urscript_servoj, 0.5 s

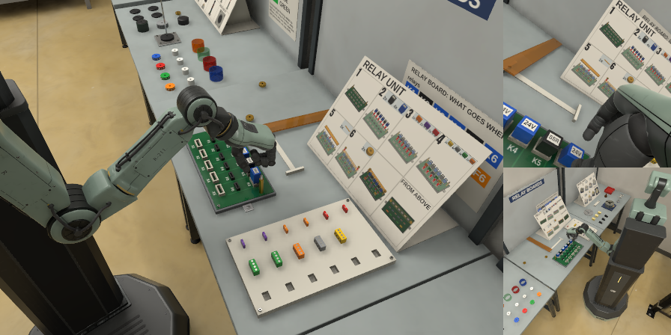R joints -84 9 114 -10 -85 11, 156 538 84, 3 4 -100, 35 94 5, 16, tips 19 31 149, 20 82 150, 8 52 88, -13 48 79. Torso joints 633. Base. Camera 718 96 784, -56 43 -71, 61 79 -1
servoj([-1.4608, 0.1636, 1.9897, -0.1665, -1.4788, 0.1996])
rq_move(219)
set_thumb([0.019, 0.031, 0.149])
set_index([0.020, 0.082, 0.150])
set_middle([0.008, 0.052, 0.088])
set_ring([-0.013, 0.048, 0.079])
set_torso([0.633])
set_base([0.000, 0.000, 0.0000])

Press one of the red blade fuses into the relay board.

servoj([-1.3191, 0.2727, 1.9261, -0.0894, -1.5151, 0.0977])
rq_move(218)
set_index([0.020, 0.081, 0.150])
set_middle([0.008, 0.052, 0.090])
